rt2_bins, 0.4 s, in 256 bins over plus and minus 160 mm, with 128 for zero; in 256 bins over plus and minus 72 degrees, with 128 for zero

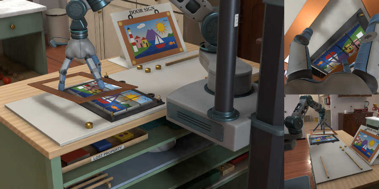R 514 264 902, 1 1 -100, 0 -100 -1, 136, tips 0 -85 160, 124 0 138, 0 70 164, -124 0 138. Base. Camera -838 1086 1493, 72 -58 -38, -64 -77 -2

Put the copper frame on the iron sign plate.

0 117 70 126 128 128 128 0 128 128 128 128 128 128 128 128 128 128 128 128 128 128 128
